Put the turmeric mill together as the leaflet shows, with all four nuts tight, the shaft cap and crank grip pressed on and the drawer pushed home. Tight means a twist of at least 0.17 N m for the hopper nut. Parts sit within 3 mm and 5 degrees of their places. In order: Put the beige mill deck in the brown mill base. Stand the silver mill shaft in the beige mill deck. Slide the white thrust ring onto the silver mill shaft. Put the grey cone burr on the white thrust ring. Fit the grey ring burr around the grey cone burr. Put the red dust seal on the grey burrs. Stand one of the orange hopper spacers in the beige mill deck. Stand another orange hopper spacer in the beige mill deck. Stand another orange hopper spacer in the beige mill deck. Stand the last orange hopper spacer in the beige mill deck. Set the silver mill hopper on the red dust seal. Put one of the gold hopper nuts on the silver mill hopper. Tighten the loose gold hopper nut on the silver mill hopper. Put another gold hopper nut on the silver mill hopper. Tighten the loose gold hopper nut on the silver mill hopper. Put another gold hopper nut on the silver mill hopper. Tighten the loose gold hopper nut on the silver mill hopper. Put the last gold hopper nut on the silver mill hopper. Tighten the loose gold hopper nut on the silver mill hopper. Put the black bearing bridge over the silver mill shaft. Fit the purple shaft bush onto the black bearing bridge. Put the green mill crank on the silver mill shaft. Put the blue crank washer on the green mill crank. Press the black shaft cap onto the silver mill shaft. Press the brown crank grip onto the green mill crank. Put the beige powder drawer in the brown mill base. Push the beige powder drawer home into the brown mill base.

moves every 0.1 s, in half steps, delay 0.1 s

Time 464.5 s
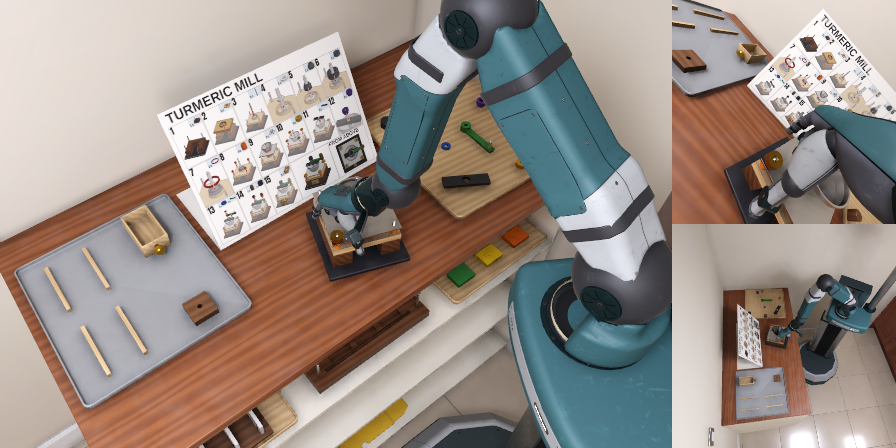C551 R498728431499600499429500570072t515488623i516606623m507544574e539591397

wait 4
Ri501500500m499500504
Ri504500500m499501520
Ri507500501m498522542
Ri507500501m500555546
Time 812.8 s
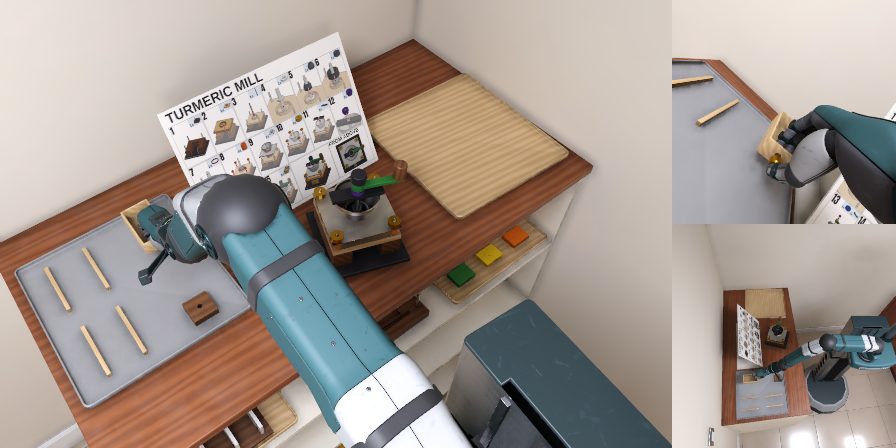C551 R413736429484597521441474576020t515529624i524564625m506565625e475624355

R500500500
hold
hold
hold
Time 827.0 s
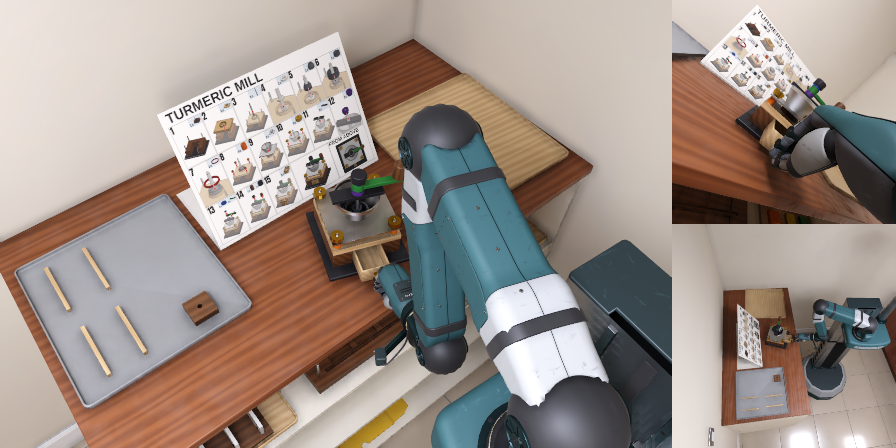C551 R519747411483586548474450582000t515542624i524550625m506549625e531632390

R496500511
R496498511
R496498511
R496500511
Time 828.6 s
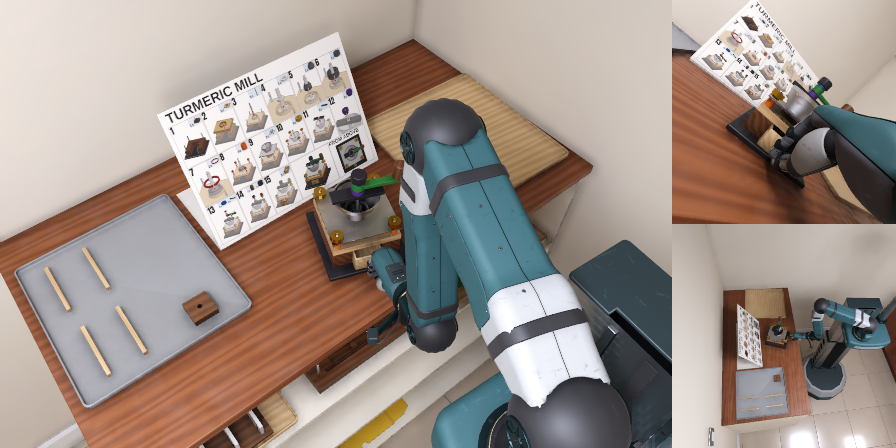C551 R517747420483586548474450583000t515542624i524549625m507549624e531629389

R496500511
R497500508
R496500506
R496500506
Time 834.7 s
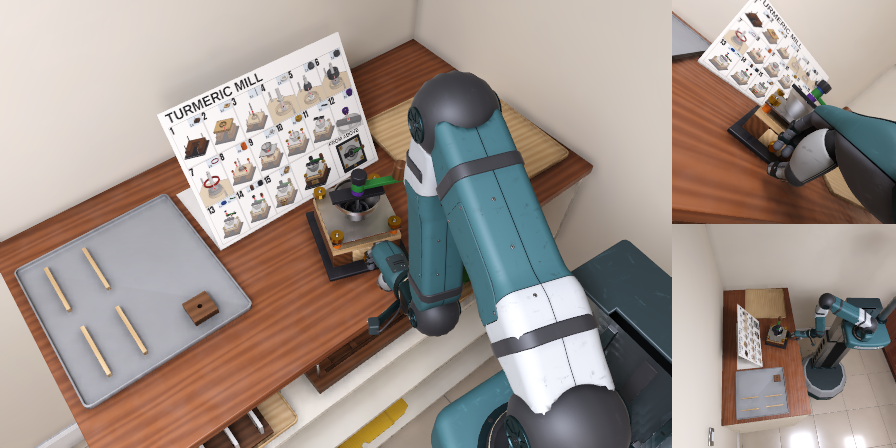C551 R517740415488594533471465589021t515529624i524565626m506565626e532611382

R497468481484498495500t500486500i500514500m500514500
R494466479483496493500t500496500i500503500m500503500
R491462478483494493500t500486500i500514500m500514500
R488458475483494493500t500497500i500502500m500502500
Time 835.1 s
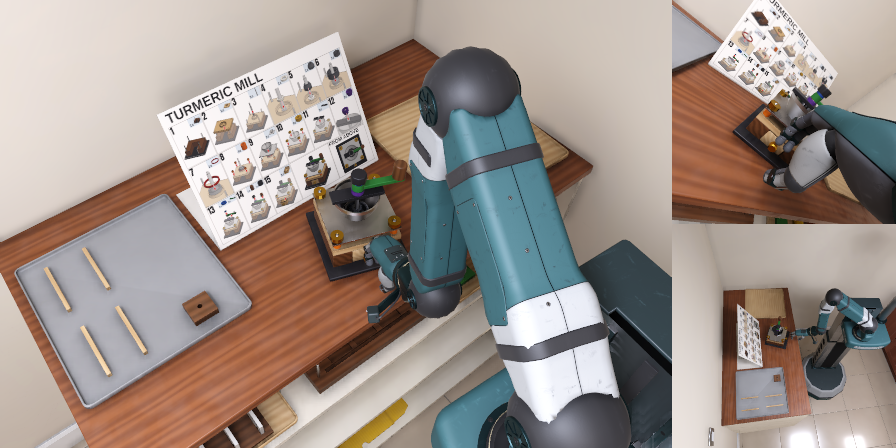C551 R517733410492598521468478592042t515519624i524575626m506575626e534598374

R487458473483494493500t500486500i500513500m500513500
R485460474483492493500t500497500i500502500m500502500
R484462477486492494500t500486499i500514499m500514499
R482466482488494495500t500495499i500504499m500504499
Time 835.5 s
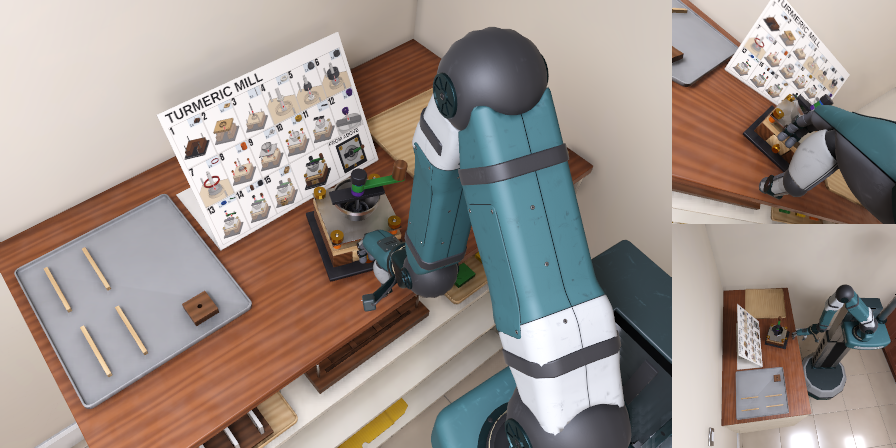C551 R514724404497600509462491592061t515509625i524585626m506585626e535586362

R485474487488494495500t500484500i500515500m500516500
R485480492491496495500t500495500i500507500m500505500
R488486495495498498500t501487499i500514499m500515500
R492492497496498500500t501492498
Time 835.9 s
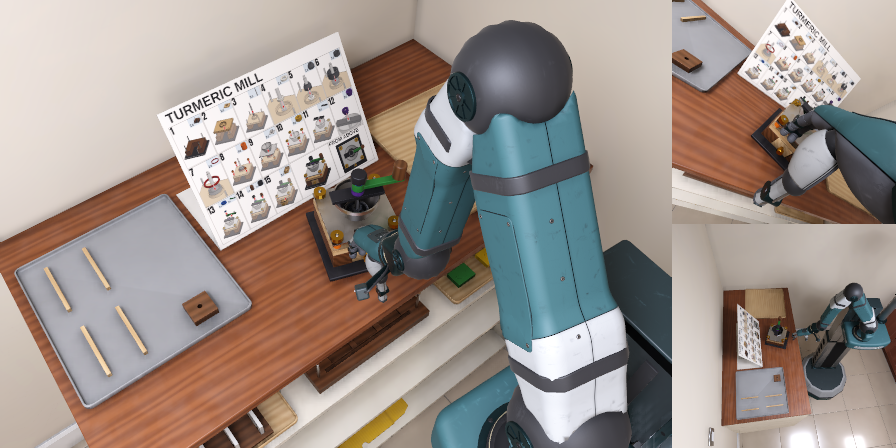C551 R511719402499600502459498591086t515497625i524598626m507597626e536581356

R497496499497498499500
R498498501t500497499
R500500500500500500500
hold
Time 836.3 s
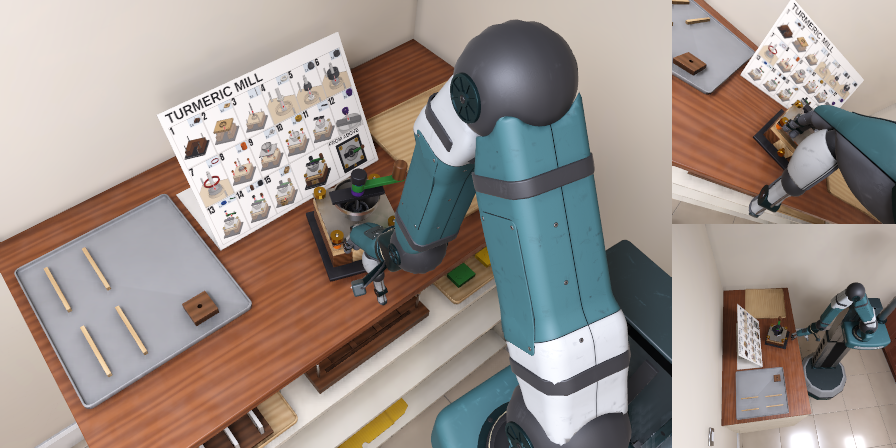C551 R511718401500600500458500591096t515488623i524606624m507607625e536581355

hold
hold
hold
hold
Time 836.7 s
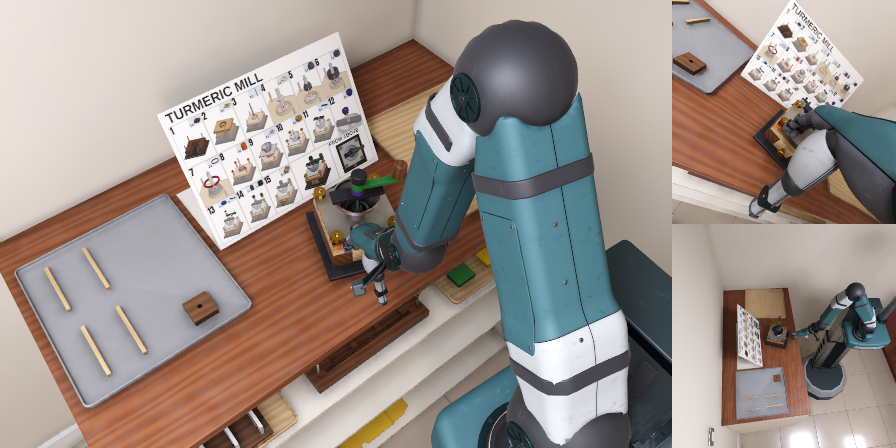C551 R511718401500600500458500591096t515488623i524606624m507607625e536581355

hold
hold
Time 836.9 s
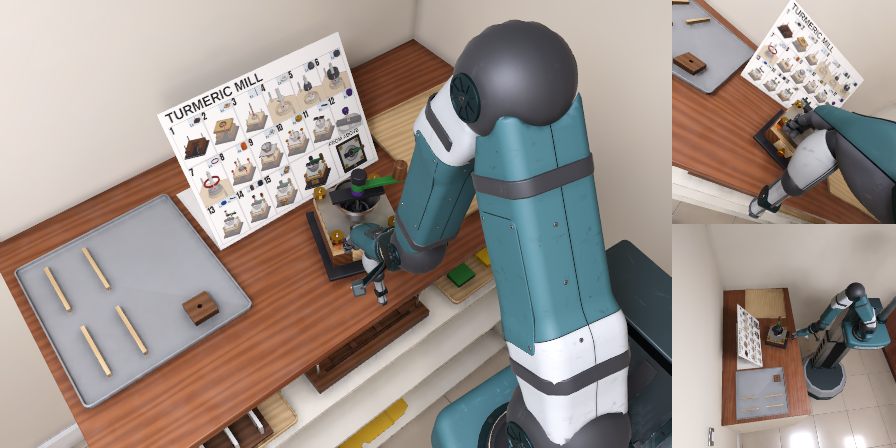C551 R511718401500600500458500591096t515488623i524606624m507607625e536581355

hold
hold
hold
hold
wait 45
done
